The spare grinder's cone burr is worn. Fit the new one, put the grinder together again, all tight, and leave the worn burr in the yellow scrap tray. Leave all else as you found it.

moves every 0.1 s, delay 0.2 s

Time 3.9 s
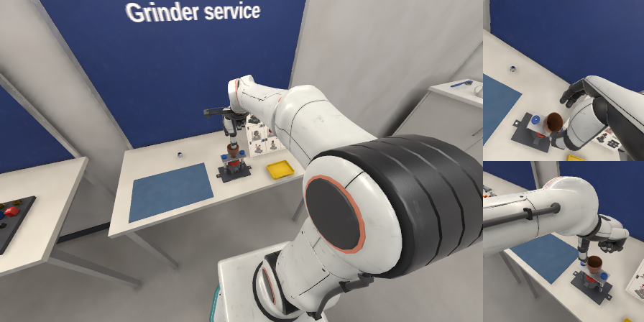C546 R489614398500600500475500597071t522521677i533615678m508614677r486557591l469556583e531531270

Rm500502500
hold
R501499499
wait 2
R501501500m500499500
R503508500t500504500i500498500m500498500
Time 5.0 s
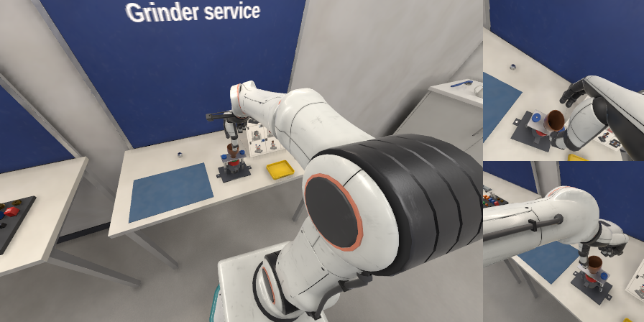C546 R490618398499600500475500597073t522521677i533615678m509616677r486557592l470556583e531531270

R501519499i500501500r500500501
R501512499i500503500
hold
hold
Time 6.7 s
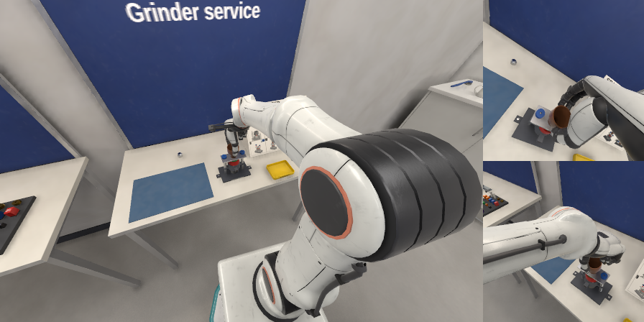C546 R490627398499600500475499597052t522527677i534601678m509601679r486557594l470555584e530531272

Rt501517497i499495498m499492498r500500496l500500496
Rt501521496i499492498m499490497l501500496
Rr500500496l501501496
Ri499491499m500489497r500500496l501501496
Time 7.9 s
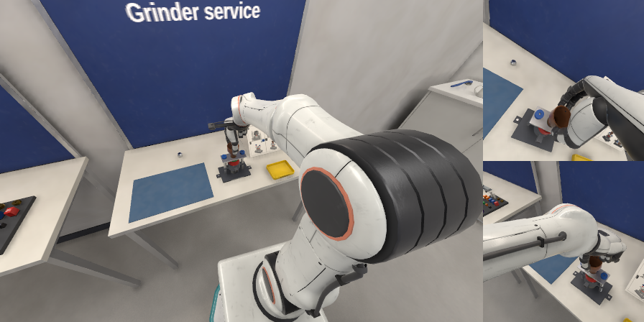C546 R490625398500600500475499597049t522529676i533599678m509599678r486558582l469558574e530531272

R500495499
R501491500
R502489500
R501487499
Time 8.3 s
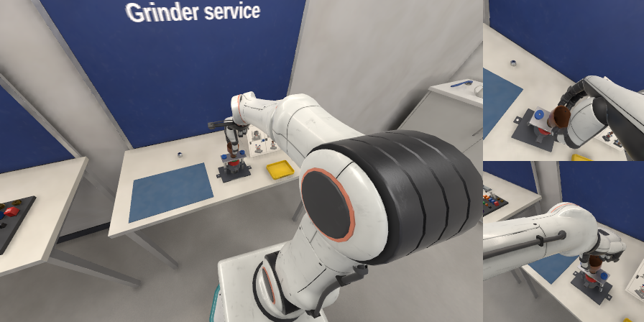C546 R490624398499600500475499597049t522529676i533599678m509599678r486560580l469559572e531531272

R500486498
R500485499
R500486500
R500488500
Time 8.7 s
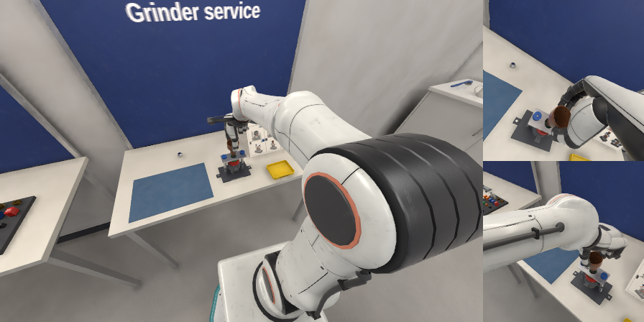C546 R490619398499600501475499597049t522529676i533599678m509599678r486560580l469559572e531531270

R500490500
R500492500
R500495500
R501497500
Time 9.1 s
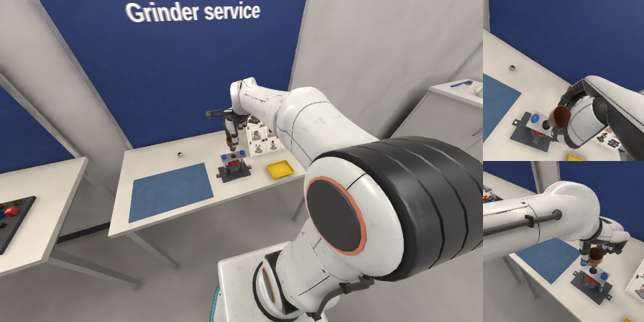C546 R490614398500600501475499597049t522529676i533599678m509599678r486560580l469559572e531531269

hold
R501499499
hold
R499499499
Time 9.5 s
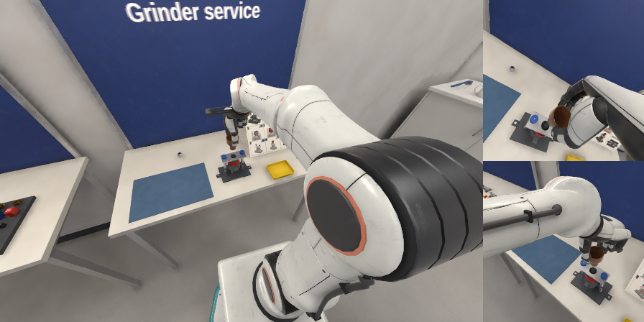C546 R490613398500600500475499597049t522529676i533599678m509599678r486560580l469559572e531531269

R493500499
R485501497
R476502495
R469501494
R463501494
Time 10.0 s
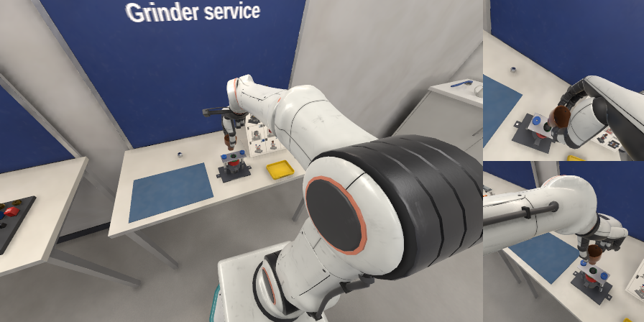C546 R487613398499600500475500597049t522529676i533599678m509599678r486560580l469559572e531531270

R459501495
R458502494
R459501493
R459501493
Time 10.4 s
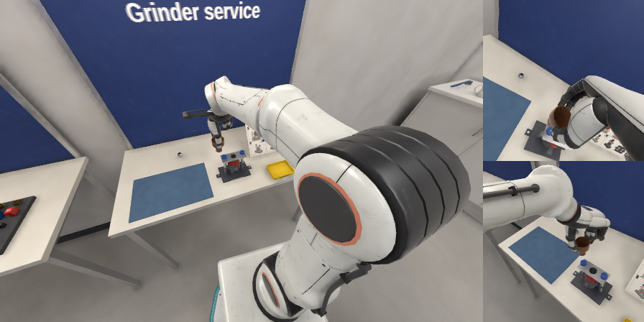C546 R471614395500600500475500597049t522529676i533599678m509599678r486560580l469559572e529531273

R459500493
R459502493
R458502493
R457502493
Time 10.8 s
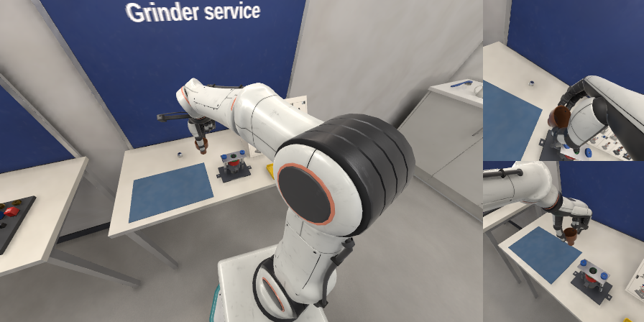C546 R453615393500600500475500597049t522529676i533599678m509599678r486560580l469559572e525531279

R457500492
R458500492
R458500492
R457501493
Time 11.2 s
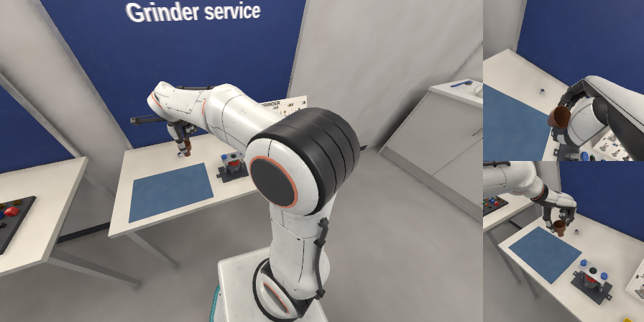C546 R436616390500600500475500597049t522529676i533599678m509599678r486560580l469559572e517533285

R458500493
R458499493
R459499493
R460501492
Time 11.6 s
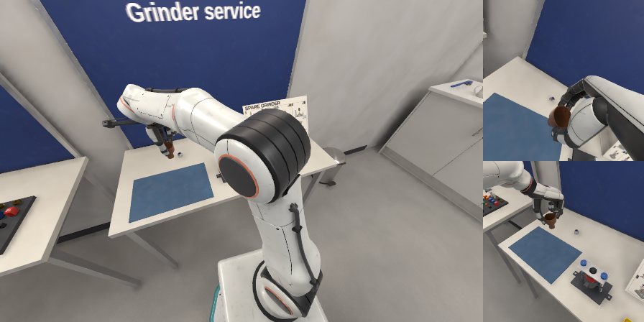C546 R417616387500600500475500597049t522529676i533599678m509599678r486560580l469559572e506537290

R459502491
R458502492
R459502493
R464501494
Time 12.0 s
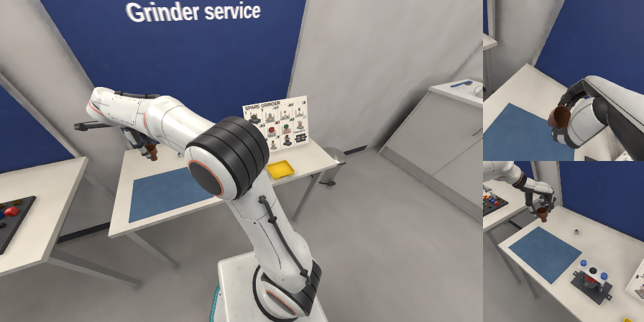C546 R396617383500600500475500597049t522529676i533599678m509599678r486560580l469559572e495543294

R470499494
R479498496
R487499497
R494500499t500519497i499492499m500489496r500501499
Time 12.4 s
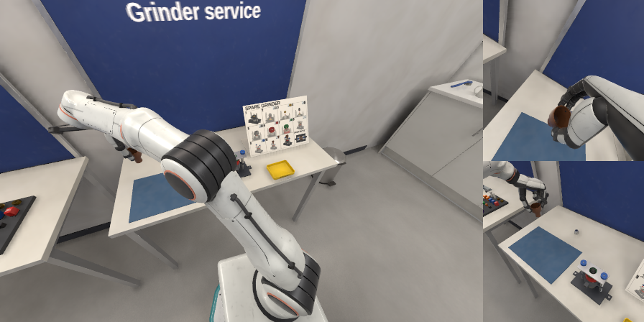C546 R380618381500600500475500597049t522529676i533599678m509599678r486560580l469559572e483551298

hold
hold
hold
hold
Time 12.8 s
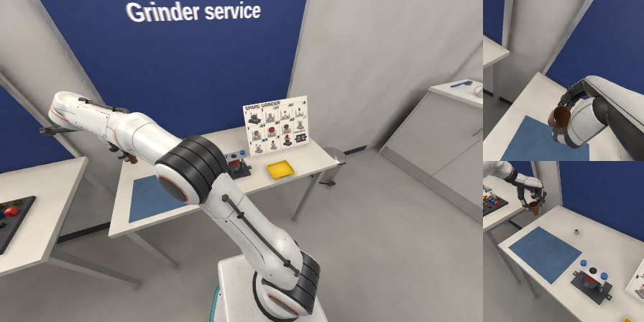C546 R376618380500600500475500597049t521528677i533599678m509599678r486561580l469559572e480554299

hold
R502498500
R502497500
hold
hold
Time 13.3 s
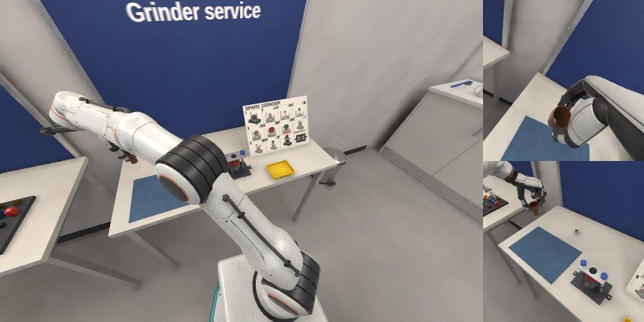C546 R376618381500600500475499597049t521528677i533599678m509599678r486561579l469559572e480553299

hold
R501501499
R501506499e499508500
R501514499e499517500
R502521499e499522500
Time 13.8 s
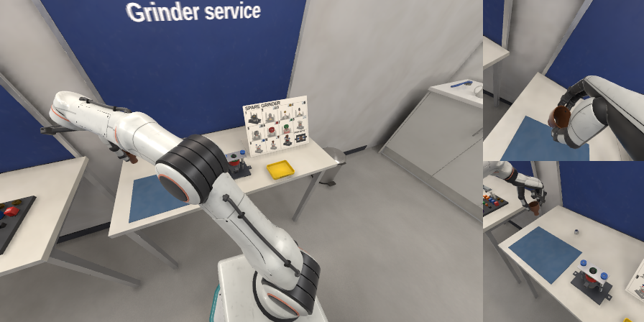C546 R376619381500600500475499597049t521528677i533599678m509599678r486561579l469559572e480553299

R502526499e499523500
R502524499e499522500
R501521499e499522500
R501519499e499522500
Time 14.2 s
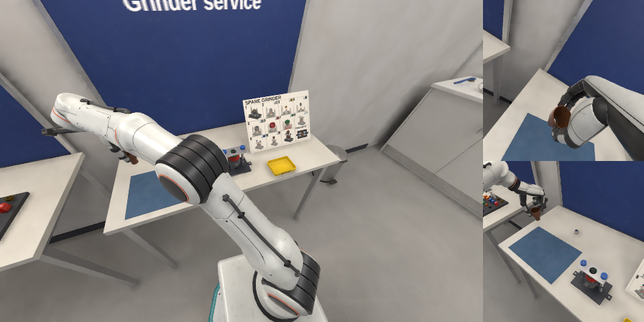C545 R374620381500600500474500597049t521528677i533599678m509599678r486561579l469559572e478554300

R501520499e499522500
R501519500e499522500
R501517500e499522500
R502512499t502520496e499522500
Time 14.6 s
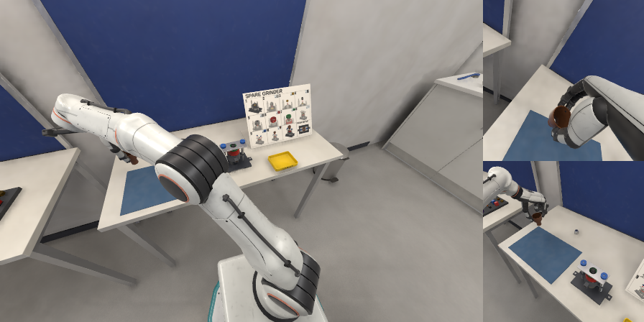C546 R377625380500600500474499597049t521528677i533599678m509599678r486561579l469559572e481558298

R502505499
hold
hold
hold
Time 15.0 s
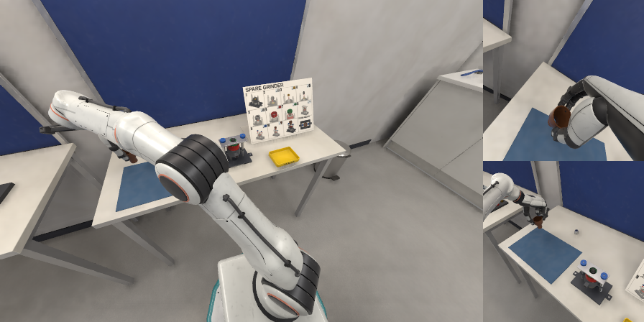C546 R375619379499600501475499597049t522529677i533599678m509599678r486561579l469559572e479555297

hold
R501501499
R501503499
R501506499
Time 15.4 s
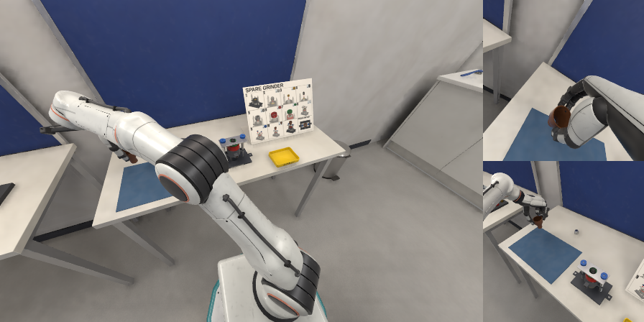C546 R375619379500600500475499597049t522529677i533599678m509599678r486561579l469559572e478555297

R501508499
R501510499
R501511499
R501511499
